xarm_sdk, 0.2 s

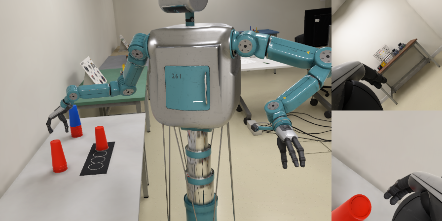R 105 -733 214, 1 0 -100, 26 -97 0, 72, tips 15 3 125, 21 91 126, 4 90 125. L 401 435 293, 45 21 -87, -78 -37 -50, 96, tips 15 12 123, 21 -106 124, 4 -106 125. Base. Camera 1471 456 826, -88 -37 -30, -36 93 -7
right.set_servo_cartesian([105.0, -732.9, 213.9, -179.9, -0.3, 14.9])
right.set_gripper_position(638)
right.move_thumb(14.9, 3.1, 124.6)
right.move_index(21.2, 90.6, 125.9)
right.move_middle(3.9, 89.9, 125.3)
left.set_servo_cartesian([400.7, 434.7, 292.7, -149.9, 0.1, -65.0])
left.set_gripper_position(850)
left.move_thumb(15.2, 12.0, 123.1)
left.move_index(21.2, -105.6, 124.2)
left.move_middle(4.1, -106.2, 125.3)
base.move(0.0, 0.0, 0.0)

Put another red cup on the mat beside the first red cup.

right.set_servo_cartesian([134.7, -737.9, 202.8, -179.8, 0.1, 15.3])
right.set_gripper_position(640)
right.move_thumb(15.0, 2.6, 124.7)
right.move_index(21.2, 90.3, 125.9)
right.move_middle(4.0, 89.6, 125.4)
left.set_servo_cartesian([400.6, 434.7, 292.7, -149.9, 0.0, -65.0])
base.move(-0.1, 0.0, 0.0)
